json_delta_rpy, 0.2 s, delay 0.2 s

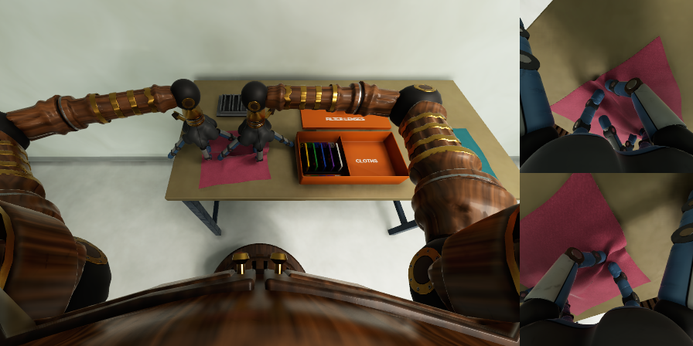R 558 14 868, 1 0 -100, -97 -23 -1, 14, tips 0 -15 178, 145 0 158, 0 18 178, -146 0 157. L 566 212 868, 0 0 -100, 97 22 0, 9, tips 0 10 178, 146 0 158, 0 -19 179, -146 0 158. Base. Head 0 61. Camera 101 1 1530, 48 0 -88, 0 -100 0

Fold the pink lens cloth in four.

{"right": {"grip": 0.01, "thumb": {"thumb_x": 0.0, "thumb_y": 2.7, "thumb_z": -0.1}, "middle": {"middle_x": 0.0, "middle_y": -3.8, "middle_z": -0.2}}, "left": {"grip": 0.00, "thumb": {"thumb_x": 0.0, "thumb_y": -1.5, "thumb_z": 1.1}, "middle": {"middle_x": 0.0, "middle_y": 2.7, "middle_z": 0.3}}}
